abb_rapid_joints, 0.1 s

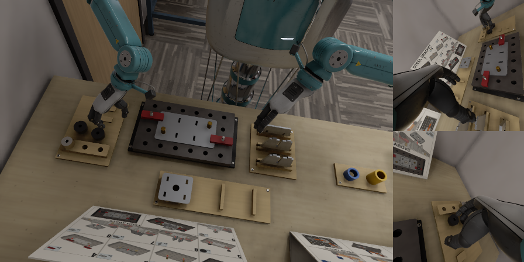R joints 14 65 -44 112 17 -78 101, 376 -430 101, 0 0 -100, 61 -79 0, 56, tips 15 11 125, 21 82 125, 4 83 126. L joints 55 35 -81 128 30 -73 51, 347 32 198, 0 0 -100, -76 65 0, 83, tips 15 2 125, 24 -96 125, 7 -96 125. Torso joints 475. Base. Camera 766 -187 800, -49 2 -87, -12 99 10
T_ROB_R: MoveAbsJ [14.0,65.3,-43.8,112.1,17.2,-78.3,101.4], vmax, fine, tool0;
T_ROB_R: g_MoveTo 56.4;
T_ROB_R: Set_thumb [15.2,11.2,124.6];
T_ROB_R: Set_index [21.5,82.5,125.3];
T_ROB_R: Set_middle [4.1,82.7,125.5];
T_ROB_L: MoveAbsJ [55.1,34.6,-81.2,127.8,30.5,-73.1,50.6], vmax, fine, tool0;
T_ROB_L: g_MoveTo 83.4;
T_ROB_L: Set_thumb [15.3,2.4,124.6];
T_ROB_L: Set_index [23.8,-95.9,125.3];
T_ROB_L: Set_middle [6.8,-96.3,125.1];
Set_torso [474.7];
Set_base [0.0,0.0,0.0];

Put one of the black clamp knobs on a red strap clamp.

T_ROB_R: MoveAbsJ [17.0,59.4,-42.1,100.6,17.6,-81.2,103.7], vmax, fine, tool0;
T_ROB_R: g_MoveTo 56.5;
T_ROB_R: Set_thumb [15.3,11.3,124.6];
T_ROB_R: Set_index [21.4,82.5,125.3];
T_ROB_L: g_MoveTo 83.2;
T_ROB_L: Set_thumb [15.4,2.3,124.6];
T_ROB_L: Set_index [23.8,-96.1,125.3];
T_ROB_L: Set_middle [6.8,-96.5,125.1];
Set_base [-0.1,-0.2,0.0];
